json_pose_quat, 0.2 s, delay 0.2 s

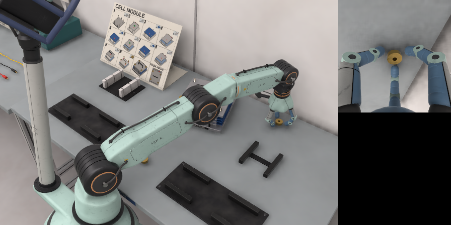R 661 -261 19, 14 -5 -99, 93 -34 15, 44, tips 0 -29 146, 26 15 146, -26 15 146. Base. Camera -400 -621 991, 56 50 -66, 65 -76 -2
{"arm": {"position": [0.661, -0.261, 0.019], "rotation": [0.059, 0.818, 0.570, 0.043], "gripper": 0.044, "thumb": [0.000, -0.029, 0.146], "index": [0.026, 0.015, 0.146], "middle": [-0.026, 0.015, 0.146]}, "base": [0.000, 0.000, 0.000]}

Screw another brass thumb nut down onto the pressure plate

{"arm": {"position": [0.662, -0.262, 0.017], "gripper": 0.034, "thumb": [0.000, -0.024, 0.146], "index": [0.021, 0.012, 0.146], "middle": [-0.022, 0.013, 0.146]}}
